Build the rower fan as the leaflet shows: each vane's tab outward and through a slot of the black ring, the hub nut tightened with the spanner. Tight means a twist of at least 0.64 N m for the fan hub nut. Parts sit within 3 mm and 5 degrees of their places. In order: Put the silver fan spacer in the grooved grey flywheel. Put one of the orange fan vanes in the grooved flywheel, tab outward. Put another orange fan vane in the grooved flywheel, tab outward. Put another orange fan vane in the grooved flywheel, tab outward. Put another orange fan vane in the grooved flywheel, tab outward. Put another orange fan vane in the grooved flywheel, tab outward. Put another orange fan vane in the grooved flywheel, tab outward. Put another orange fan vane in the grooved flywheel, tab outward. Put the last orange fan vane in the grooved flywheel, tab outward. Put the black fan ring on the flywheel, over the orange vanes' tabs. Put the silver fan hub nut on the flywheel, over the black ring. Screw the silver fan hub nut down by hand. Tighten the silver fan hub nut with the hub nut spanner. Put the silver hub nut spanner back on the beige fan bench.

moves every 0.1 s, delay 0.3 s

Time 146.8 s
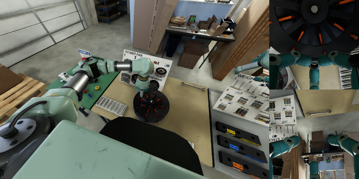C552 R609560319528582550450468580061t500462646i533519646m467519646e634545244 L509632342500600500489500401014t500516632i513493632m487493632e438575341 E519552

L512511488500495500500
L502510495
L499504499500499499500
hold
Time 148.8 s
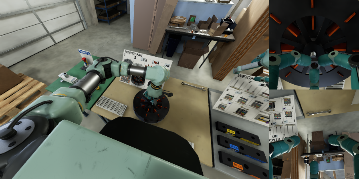C552 R608560319528582550450468580061t500462646i533519646m467519646e633545244 L523634330500600500509500400014t500516632i513493632m487493632e454576341 E519552

L499504500
L499504499
L499504499
L498503499
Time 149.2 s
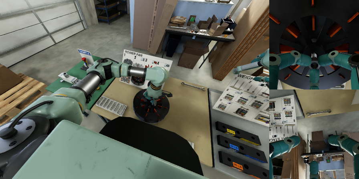C552 R608560319528582550450468580061t500462646i533519646m467519646e634545244 L524636330500600500509500400014t500516632i513493632m487493632e454577340 E519552

L498503499i493505495m507503496
L498502499
L499502499
L499499499
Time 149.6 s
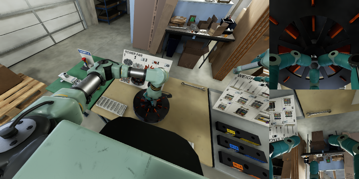C552 R608560319528582550450468580061t500462646i533519646m467519646e633545244 L523638330500600500509500400014t500516632i513493632m487493632e454578340 E519552

hold
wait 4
L499498499500504500500
L499498499500523500500i492505494m507504495
L499498499500544500500
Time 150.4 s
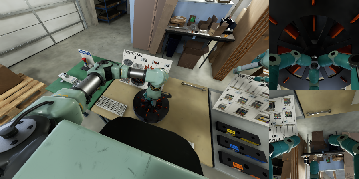C552 R608560319528582550450468580061t500462646i533519646m467519646e634545244 L524639330500600500509500400014t500516632i513493632m487493632e454579340 E519552

L499499499500558500500m508504495e501515495
L499499499500562500500
L498499498500564500500e502518493
L498499498500564500500
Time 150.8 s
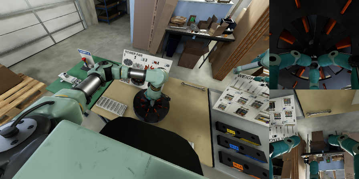C552 R608560319528582550450468580061t500462646i533519646m467519646e633545244 L524639330500600500475500403014t500516632i513493632m487493632e454580339 E519552

L498499499500564500500e502518492
L498499499500563500500
L498499499501563500500
L498499499501563500500e503516492
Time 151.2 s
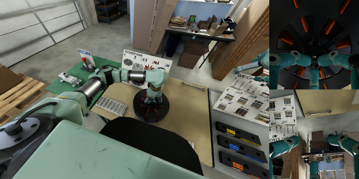C552 R608560319528582550450468580061t500462646i533519646m467519646e633545244 L523639330500600500412500452014t500516632i513493632m487493632e454586337 E519552

L498499499500564500500
L498499499500564500500e504518490
L498499499500564500500
L498499499500563500500
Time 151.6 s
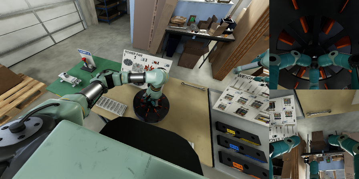C552 R608560319528582550450468580061t500462646i533519646m467519646e633545244 L523639330500600500405500530014t500516632i513493632m487493632e454591335 E519552

L498499499500563500500
L498499499500563500500e502506497
L498499499500563500500
L498499499500564500500e500500500
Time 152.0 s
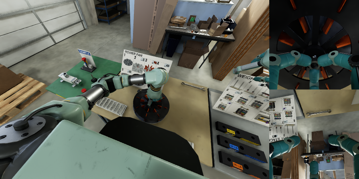C552 R608560319528582550450468580061t500462646i533519646m467519646e633545244 L523639330500600500456500590014t500516632i513493631m487493632e455597332 E519552

L498499499500564499500e501501499
L499499499500564499500e500499500
L499499499500563499500e501501499
L499499499501563500500
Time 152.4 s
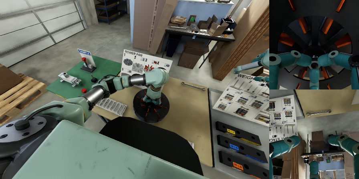C552 R608560319528582550450468580061t500462646i533519646m467519646e633545244 L523639330500600500535501594014t500516632i513494631m487493631e456598331 E519552

L499499499500563500500e501501499
L499499499500564500500t500496498i494503496m506503496
L499499499500564500500t500499499i498501499m502501499e501500500
L499499498500560500500t500501500i501500500m499500500
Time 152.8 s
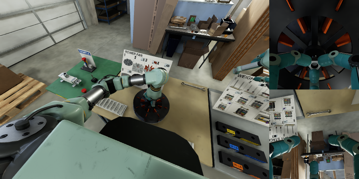C552 R609560319528582550450468580061t500462646i533519646m467519646e634545244 L523639330500600500596500530014t500516632i513494631m487493631e456599331 E519552

L498499499500541500500t500502500i502499500m498499500
Lt500503500i502499500m497498500
L499499499t500505500i503499500m496498500
L499499499t500506500i505497500m495497500
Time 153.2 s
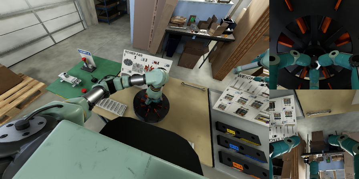C552 R609560319528582550450468580061t500462646i533519646m467519646e634545244 L523639330499600500593500463017t500517632i515493632m486493632e456598331 E519552

Lt500504501m496497501
hold
L499499500500496499500i501499501
L499499499500477499500
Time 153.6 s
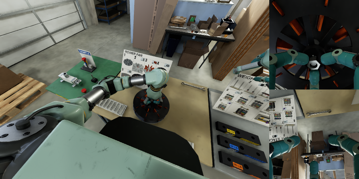C552 R609560319528582550450468580061t500462646i533519646m467519646e634545244 L523639330499600500589500455027t500523632i518491632m482490632e456599330 E519552

L499499499501456499500
L498498499501441500500e498486509
L498498500500436500500
L499498499500435500500
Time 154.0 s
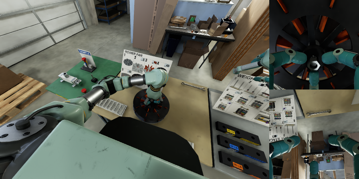C552 R608560319528582550450468580061t500462646i533519646m467519646e633545244 L523640330500600500598500479030t500524633i520489633m481489632e455598331 E519552

L499498500500435500500e499485507
L499498500500435500500
L499499500500435499500
L499499499500435500500e500487506
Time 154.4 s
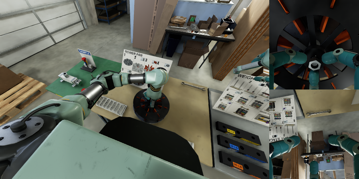C552 R609560319528582550450468580061t500462646i533519646m467519646e633544244 L523639330500600501588500548030t500524633i520489633m481489632e454593334 E519552

L498499499500435500500
L499499499500435500500
L499498500500436500500
L499498499500436500500e501489504
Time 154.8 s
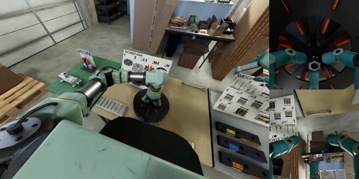C552 R608561319528582550450468580061t500462646i533519646m467519646e634545244 L523640330500600500513500599030t500524633i520489633m481489632e454586337 E519552

L499498499500435500500
L499499499500435500500
L499499500500435500500
L498499500500435500500
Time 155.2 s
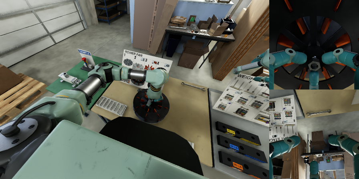C552 R609560319528582550450468580061t500462646i533519646m467519646e634545244 L523639330499600500444500583030t500524633i520489633m481489632e454582339 E519552

L498499499500435500500e501489503
L499498499500436500500
L499498499500436499500
L499498500500435500500
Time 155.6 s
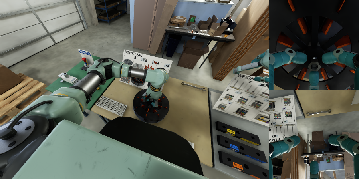C552 R608560319528582550450468580061t500462646i533519646m467519646e633545244 L523639330499600500401499515030t500524633i520489633m481489632e454576341 E519552

L498499500500435500500e502490502
L499499499500435500500
L499499499500435500500t500495500i496502500m503502500
L499498499500435500500t500494500i495502500m504503500
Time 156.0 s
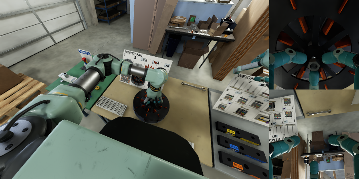C552 R608560319528582550450468580061t500462646i533519646m467519646e634545244 L523639330500600499422499437030t500524633i520489633m481489632e455571342 E519552

L498499499500439500500i495502500e503490501
L498499499500459499500t500496500i495502500m504502500
L498499499500480499500t500496500i495503500m504502500
Li495503500m504502500
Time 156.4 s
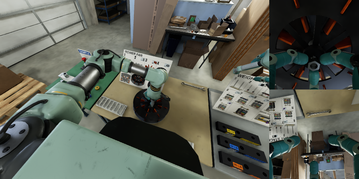C552 R608560319528582550450468580061t500462646i533519646m467519646e633545244 L523639330500600499494499400023t500519633i517490633m483490633e456566343 E519552

Li500500499m504502500
Lt500499498i496502497m502501498
L499499499501504500500t500496496i493504494m505503495
L499499499501523501500i491505494m506504495
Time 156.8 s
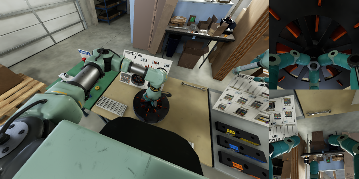C552 R608561319528582550450468580061t500462646i533519646m467519646e633545244 L523640330501600499521499402016t500516634i514492634m486492633e455565343 E519552

L499498499501545501500i492504495m505503496
L499498499501560500500i493504496
L499498499500564500500m506503497e497516498
L498498499500565500500t500496498i492505495m507503496
L498498499500565500500t500495497i492506494m508503495
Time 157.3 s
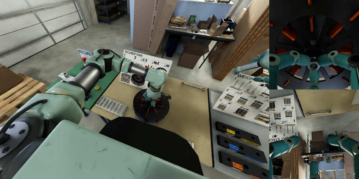C552 R608561319528582550450468580061t500462646i533519646m467519646e633545243 L523640330500600500495500400015t500515632i513492632m487493632e456566342 E519552

L498498499500565500500i491506494m509504494
L499498499500565500500e498516496
L499498499500565500500
L498498499500565500500
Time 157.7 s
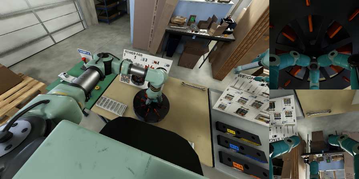C552 R608560319528582550450468580061t500462646i533519646m467519646e633544244 L523639330500600500424500436015t500515632i513492632m487493632e454570342 E519552

L498498499500564500500i492506494
L498498499500564500500e500517495
L498498499500565499500
L498498499500565499500
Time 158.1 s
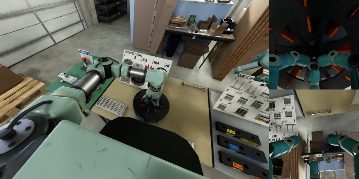C552 R608561319528582550450468580061t500462646i533519646m467519646e633545243 L523640330500600500401500513014t500515632i513492632m486493632e454576340 E519552

L498498499500565500500
L498498499501565500500
L498498499501565500500e502515494
L498498499500565499500
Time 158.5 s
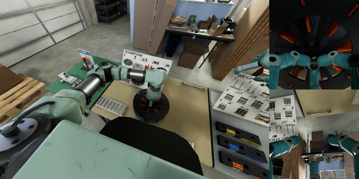C552 R608560319528582550450468580061t500462646i533519646m467519646e633545243 L523640330501600499442501582014t500515632i513492632m486493632e453582339 E519552

L498498499500564500500i493507495m510503494
L498498499500564500500e503515493
L499498499501565500500
L498499499500565500500
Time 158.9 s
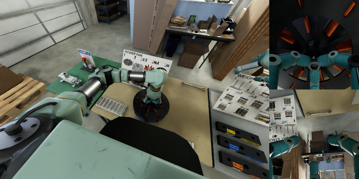C552 R608560319528582550450468580061t500462646i533519646m467519646e633545244 L523640330500600499521501598014t500515632i513492632m486493632e453587337 E519552

L498498499500565500500e504517491
L498498499500565500500t500495498i494504496m507502496
L499499499500565499500t500498499i498501499m502501499
L499499499500561499500t500501500i500499500m499500500
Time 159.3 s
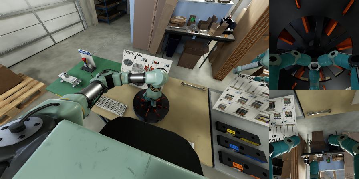C552 R608560319528582550450468580061t500462646i533519646m467519646e633545244 L523640330499600500586501551014t500516632i513494633m487493632e454592335 E519552

L499499499500541500500t500502500i501499500m498499500
L498499499500520500500t500503500i503499500m497498500
Lt500504500i504499500m496497500
Lt500506499i506496499m495496500
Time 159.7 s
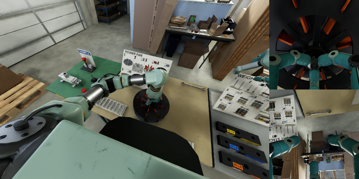C552 R608560319528582550450468580061t500462646i533519646m467519646e633545244 L523640330500600500596500472016t500516633i514493633m486493632e455597331 E519552

Lt500504500i504497499
hold
L499498500500496500500
L499498500501477500500e501498501
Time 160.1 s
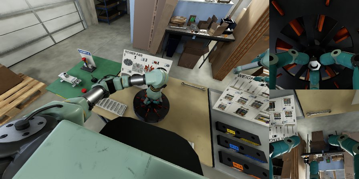C552 R608560319528582550450468580061t500462646i533519646m467519646e633545244 L523640330500600500589500455027t500522632i519490633m482490632e455598331 E519552

L499498499501455500500
L499499499501440500500
L499499499500435499500e498486508
L499498500500435499500
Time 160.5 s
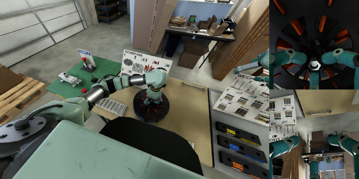C552 R608560319528582550450468580061t500462646i533519646m467519646e634545244 L523640330499600500593500463030t500523633i520489632m480489632e455598331 E519552

L499498499500435499500
L499498499500435500500e500486507
L499499499500435500500
L498499499500435500500
